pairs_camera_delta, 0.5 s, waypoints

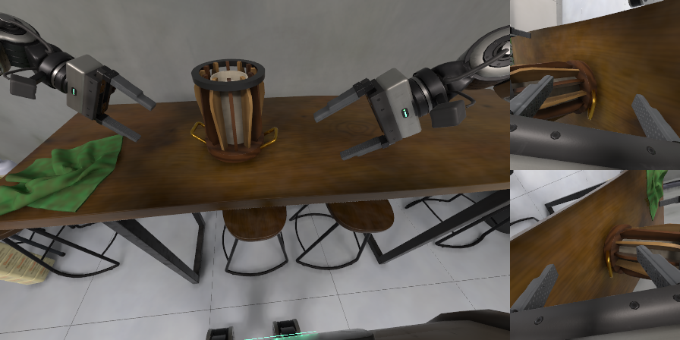R 161 -68 347, -74 37 56, -66 -56 -50, 110. L -254 -108 382, 73 52 43, -67 43 61, 110. Base. Head -5 48. Camera 483, 0 -67 -74

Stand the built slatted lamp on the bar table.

R: position x=+1 y=+4 z=-5 rotation rx=-0.3 ry=-0.2 rz=-0.1 | L: position x=+0 y=+4 z=-4 rotation rx=-0.5 ry=+0.0 rz=+0.0
